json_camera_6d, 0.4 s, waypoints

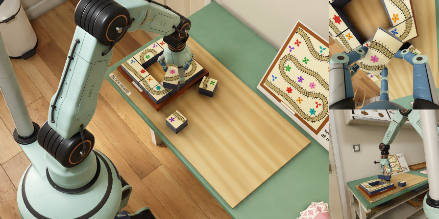R 51 -136 1518, 7 49 87, 95 24 -22, 61, tips 0 -49 147, 27 18 145, -29 18 145. Base. Camera 1345, -7 -53 -85
{"arm": {"position": [0.051, -0.136, 1.518], "rotation": [0.318, -0.836, 0.447, 0.945, 0.243, -0.219], "gripper": 0.061, "thumb": [0.000, -0.049, 0.147], "index": [0.027, 0.018, 0.145], "middle": [-0.029, 0.018, 0.145]}, "base": [0.000, 0.000, 0.000]}

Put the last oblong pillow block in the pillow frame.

{"arm": {"position": [0.018, -0.170, 1.543], "rotation": [0.711, -0.648, 0.275, 0.696, 0.589, -0.412], "gripper": 0.045, "thumb": [0.000, -0.032, 0.145], "index": [0.027, 0.006, 0.143], "middle": [-0.030, 0.009, 0.144]}, "base": [0.000, 0.000, 0.000]}
